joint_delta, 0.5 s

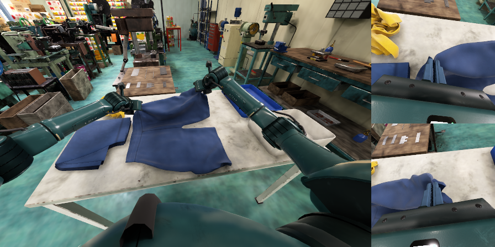R joints 60 32 -41 74 -141 62 19, 717 -259 183, 76 8 -64, 11 -99 0, 3. L joints 77 21 -85 63 -130 41 39, 726 86 120, 73 -23 -64, -30 -95 0, 4. Torso joints 375. Base. Head -15 42. Camera 110 -22 510, 72 -19 -67, -26 -97 0

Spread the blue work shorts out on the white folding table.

R489515503533500506508499 L499514501527488502511496 B500500500
